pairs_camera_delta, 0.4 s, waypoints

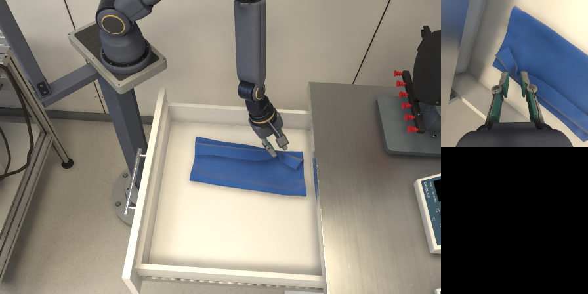R 156 1 1070, 37 59 72, -84 54 -2, 22. Camera 1725, 2 -55 -83

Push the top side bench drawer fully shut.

position x=-50 y=+9 z=-12 rotation rx=-0.2 ry=-26.3 rz=-12.5 grip=-14
